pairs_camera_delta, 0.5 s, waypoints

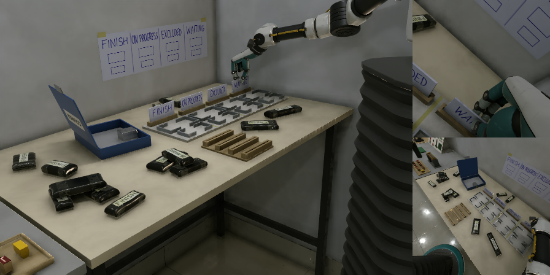R 136 -234 1703, -3 92 38, -83 -24 51, 0, tips 15 39 124, 24 52 125, 5 50 125, -11 43 56, -22 42 51. Base. Camera 476, -3 -93 -37

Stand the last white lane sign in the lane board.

position x=+0 y=+3 z=+1 thumb thumb_x=+0 thumb_y=+1 thumb_z=+0 index index_x=-1 index_y=+0 index_z=+0 middle middle_x=+0 middle_y=+0 middle_z=+0 ring ring_x=+0 ring_y=+0 ring_z=+0 little little_x=+1 little_y=+0 little_z=+0 | base forward=+0 left=+0 turn_left=+0.0
